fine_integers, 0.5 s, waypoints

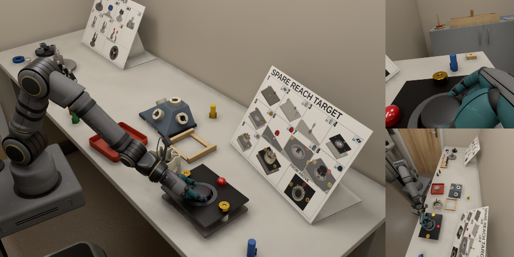R 434 -389 61, 78 -16 -61, -19 -98 2, 34, tips 13 7 105, 13 70 106, 6 38 53. Base. Camera -2 -1106 870, 41 71 -58, 86 -51 -1
43367,-38896,6134,27180,-2491,13406,3407,1321,730,10458,1264,7028,10551,563,3767,5273,0,0,0

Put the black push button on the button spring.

43386,-38830,9895,27184,-2412,13381,4031,1300,158,10456,1268,7595,10553,563,3718,5338,0,4,0
